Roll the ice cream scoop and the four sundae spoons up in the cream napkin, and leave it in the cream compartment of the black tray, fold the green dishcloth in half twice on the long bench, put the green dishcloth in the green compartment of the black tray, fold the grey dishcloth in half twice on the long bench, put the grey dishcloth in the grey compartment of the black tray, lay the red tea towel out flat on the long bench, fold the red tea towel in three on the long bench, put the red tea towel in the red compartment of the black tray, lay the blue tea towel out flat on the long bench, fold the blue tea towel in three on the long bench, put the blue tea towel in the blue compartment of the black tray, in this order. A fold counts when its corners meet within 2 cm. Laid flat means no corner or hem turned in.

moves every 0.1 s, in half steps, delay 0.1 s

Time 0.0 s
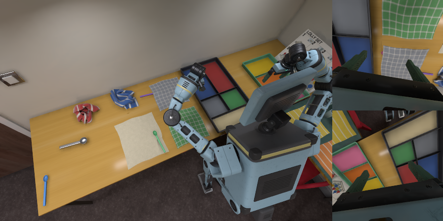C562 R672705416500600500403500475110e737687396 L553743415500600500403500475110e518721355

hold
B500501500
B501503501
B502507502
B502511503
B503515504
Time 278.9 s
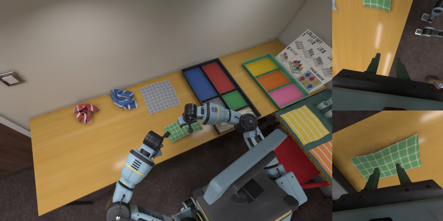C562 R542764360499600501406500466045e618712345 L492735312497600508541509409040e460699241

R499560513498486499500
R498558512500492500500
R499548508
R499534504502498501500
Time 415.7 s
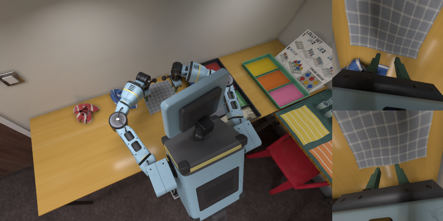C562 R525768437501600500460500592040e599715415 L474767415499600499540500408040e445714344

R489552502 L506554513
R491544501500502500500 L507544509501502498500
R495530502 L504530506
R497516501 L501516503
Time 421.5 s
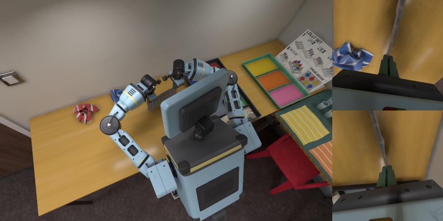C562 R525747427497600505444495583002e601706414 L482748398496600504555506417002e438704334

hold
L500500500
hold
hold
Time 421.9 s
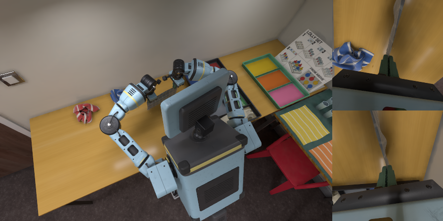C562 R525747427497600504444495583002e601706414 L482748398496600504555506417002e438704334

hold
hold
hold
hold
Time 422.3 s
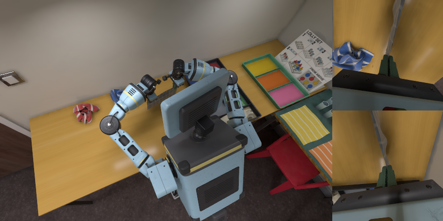C562 R525747427497600504444495583002e601706414 L482748398496600504555506417002e438704334

hold
hold
hold
hold
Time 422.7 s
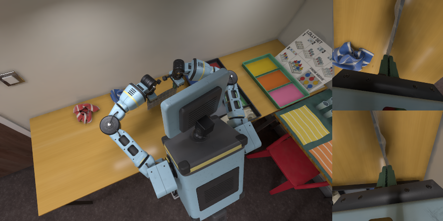C562 R525747427497600504444495583002e601706414 L482748398496600504555506417002e438704334

hold
hold
hold
hold
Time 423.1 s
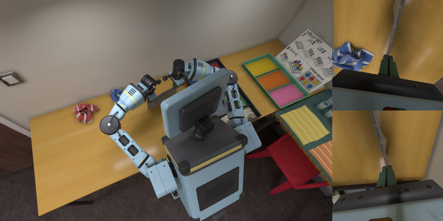C562 R525747427497600504444495583002e601706414 L482748398496600504555506417002e438704334

hold
hold
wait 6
B495500500
B484502499
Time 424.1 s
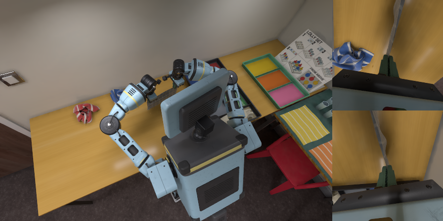C562 R525747427497600504444495583002e601706414 L482748398496600504555506417002e438704334

R501498496 B471503499
B458505498
B448506498
B441506498
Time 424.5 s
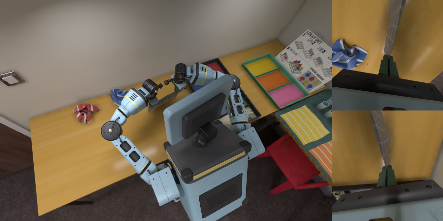C562 R529748417497600504444495583002e605706403 L486748388496600504555505417002e442704324

B439506498
B441506497
B445506497
B454505498
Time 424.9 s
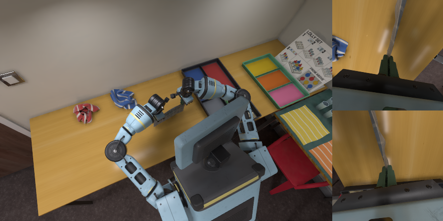C562 R538747392497600504445495583002e615706378 L495748363496600504555506416002e451704300

B465504499
B477503499
hold
hold
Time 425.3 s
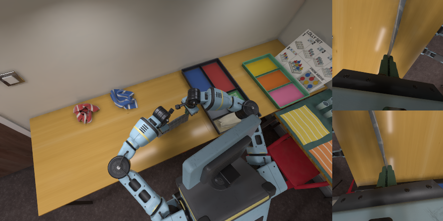C562 R544747376497600505446494584002e620706362 L501748347496600505554506416002e456704285

hold
hold
hold
hold
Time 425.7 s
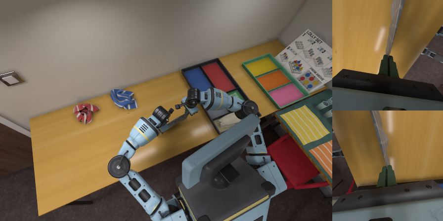C562 R544748377497600504446495584002e620706362 L500748348496600504554505416002e456704285

hold
hold
hold
hold
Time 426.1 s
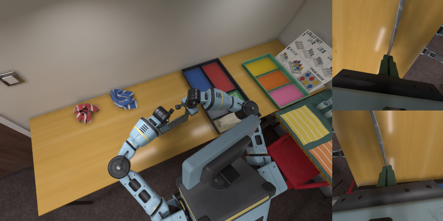C562 R544748376497600504446495584002e620706362 L500748348496600504554506416002e456704285

hold
hold
hold
R491500501502494501500 L499500491502494501500
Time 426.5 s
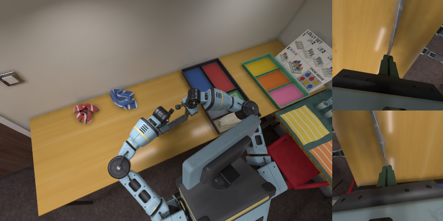C562 R544747376497600504446495584002e620706362 L500748348496600504554506416002e456704285

R481500499503486503500 L498500482503486503500
R469498497504480506500 L497498475504480506500
R463498496506474507500 L497498469504474506500
R458498497506472507500 L497496464504472506500
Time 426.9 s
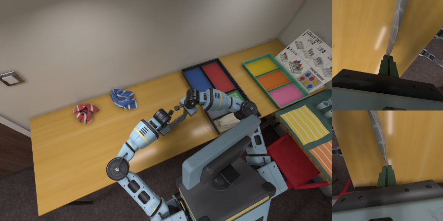C562 R540747376495600506439492578002e618707362 L500748344494600506561509421002e454703283

R458500497506472507500 L496496462506472507500
R457500496506472507500 L497496464506472507500
R455498493505470508500 L497498464506472507500
R455496493506470507500 L499498465504472506500
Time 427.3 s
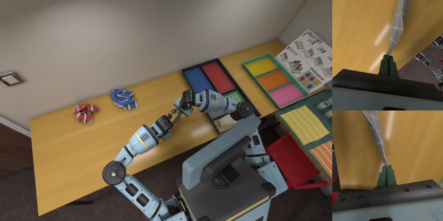C562 R531747375488599508424486563002e612707361 L499747336487599508576515437002e451701278

R457496494506472507500 L499498465504470506500
R459498490505472508500 L499500465504470506500
R460500487505472508500 L500502466503472508500
R459502484503472508500 L502500468503472508500e505480493
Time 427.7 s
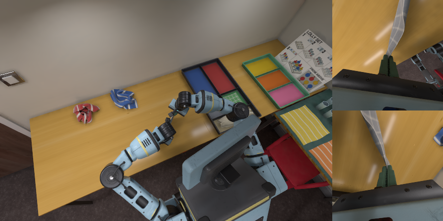C562 R521746373481598509413479544002e607708359 L499747329481598509587521456002e450699275

R457502483501472509500 L502498473501472509500
R457500477501472509500 L501500475499472508500
R458498475501472509500 L503500475499472508500
R457498473501472509500 L505500476499472508500
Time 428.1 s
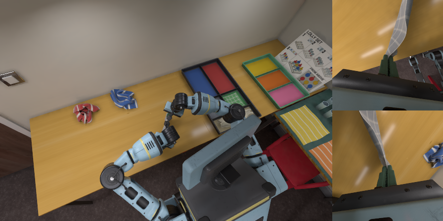C562 R512747370473596505407473525002e602710358 L499747323473596505593527475002e451695274

R456498474501472509500 L506498474498472510500
R456500474502472507500 L506498474498472510500
R454500474502474507500 L507498477498472512500
R454500474502474507500 L507500477498474512500
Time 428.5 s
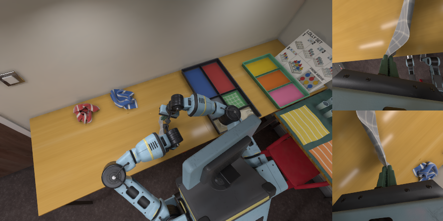C562 R503746364466594498406466503002e596713356 L500747317468595499595532497002e453693275

R454498476502474505500 L508500475498474512500
R452498475502476505500 L506500474496474511500e520480510
R450500474504476506500 L505500476498474512500
R452502475503474508500 L507498477498474510500
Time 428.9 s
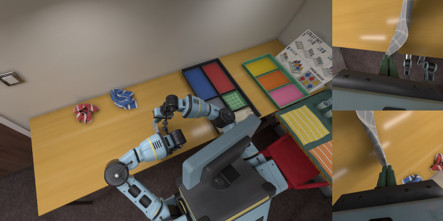C562 R493746358461591489410459484002e588715353 L501747312463592491591538517002e456690277

R456502476502476507500 L507498477498474510500
R465500480502480505500 L505498481499478508500
R475500486502484505500 L504498484500484506500
R488498493
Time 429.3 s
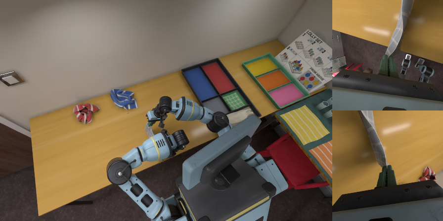C562 R484746353459590483417455467002e579716347 L503747307459590483583545533002e459687278

L501500498
hold
hold
hold
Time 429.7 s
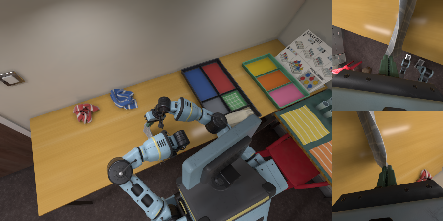C562 R482746352458589482419454464002e578716346 L503747306458589481581546536002e459687278

hold
R499500502
hold
R500500500500498500500
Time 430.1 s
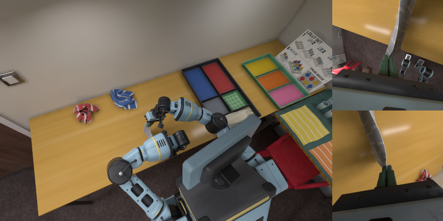C562 R482746352458589482419454464002e578716345 L503747306458589481582546536002e459687278

hold
hold
hold
hold
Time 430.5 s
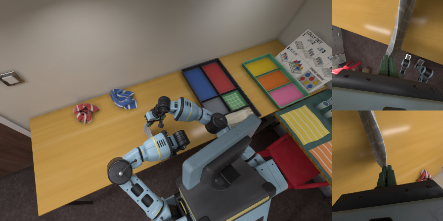C562 R482746352458589481419454463002e578716345 L503747306458589481582546536002e459687278

R505506504 L506506502500498500500
R510512506 L514514503
R518520509 L521520508
R524524509499500502500 L524524511499500502500
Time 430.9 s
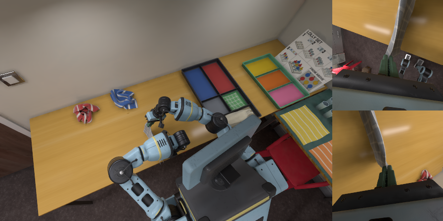C562 R483747353458589482419454463002e579716346 L504748306459589481581545536002e460687279

R528528511 L525526512
R527526513497500501500 L525526512
R526528510 L525526512
R524528509499500502500 L525526512499500502500
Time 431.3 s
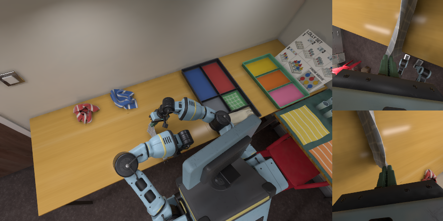C562 R489753355457588481419453464002e586721352 L510753309458589481581546536002e465689286

R526528510 L526526510
R528526511499500502500 L526526510499500502500
R528526511 L526526510
R525526512499500502500 L528526511499500502500
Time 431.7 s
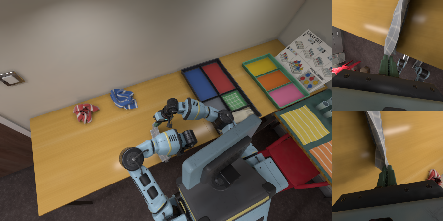C562 R494759358456588481420452464002e593725356 L515759311457588480580548536002e470692292

R525526514499500504500 L528526511e534506524
R527528513 L528526511499500502500
R527526513 L526524510499500502500
R525524514499500502500 L526524510499500502500
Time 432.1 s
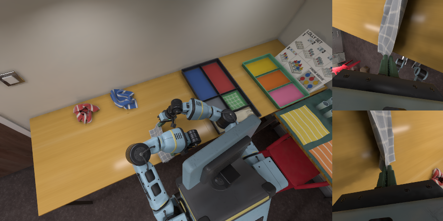C562 R500764360455587480421450465002e600730359 L521765313455587479580549535002e477694297

R525524514 L524526511499500502500
R525524514499500504500 L525526512499500502500
R527524513 L528524511499500504500
R527522513499500504500e533512509 L528522511
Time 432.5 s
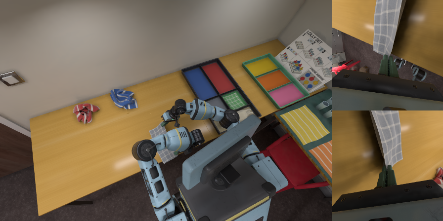C562 R506770363453586479421449465002e606734361 L527770316454586479579551535002e483698302

R528520511498498506500 L527520513499500504500
R530518512498500506500 L527520515498500506500
R529516513496500505500 L528520515497500507500
R527514515496500505500 L529518513498500506500
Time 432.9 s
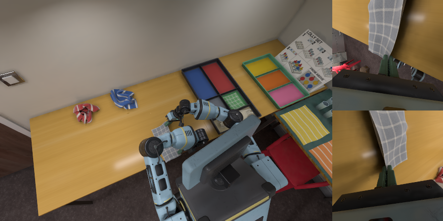C562 R512774366450584478423446466002e614738363 L533775319451584478577554534002e492701307

R522512511498500506500 L522512511499500504500
R517510507 L515508506499500504500
R510506502
L502502501
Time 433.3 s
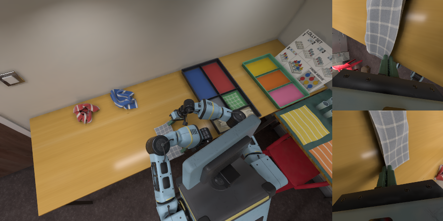C562 R517777368448582477425443467002e620741363 L538778321448582476575557533002e499704309

hold
L500500500
hold
hold
Le495512502
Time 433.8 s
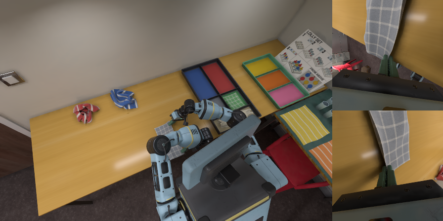C562 R517777368448582477425443467002e621741363 L538778321448582476575557533002e499705310

Le490526505
Le487534506
R502500501 L502500501e492530505
R506500502 L507498505
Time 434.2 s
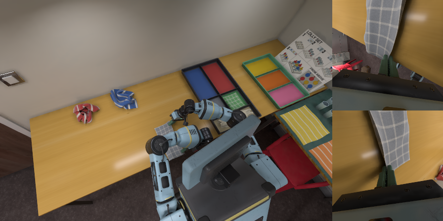C562 R517777368448582477425443467002e621741363 L538778321448582476575557533002e497709310

R513500505501500498500 L513496505501500498500
R519496507 L519494507501500496500
R521494508501498496500 L520494510501500496500
R523498507501498496500 L522496511501500496500
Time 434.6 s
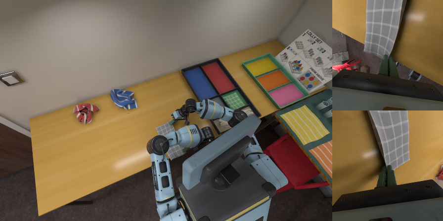C562 R520777369449583477424444466002e622740364 L541777322449583477576556534002e498711311

R522500509501500496500 L524498509503500497500
R522502511501500496500 L523500507503500497500
R522502511 L521502508
R520504510501500498500 L522504509501500496500
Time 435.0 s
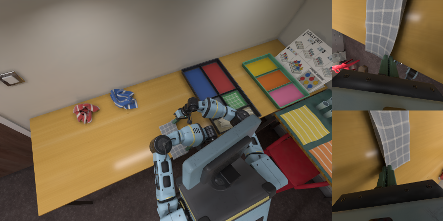C562 R525777371451584478423446465002e625739364 L546777324451585478577553535002e502711312

R518504509501500496500 L521504508
R516502508 L514502508e507516505
R509502504 L509500504
R504502501 L504500501
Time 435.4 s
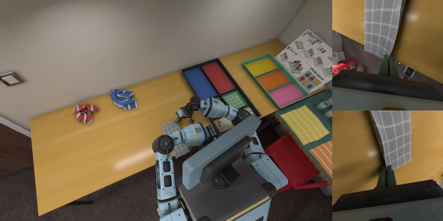C562 R529777373453585479422448465002e628739364 L550777326453585479578552535002e505713312

hold
hold
hold
R496498499500500500515 L496498499501500498514
R493496497500500500516e494498500 L493496497501500498516e493484495
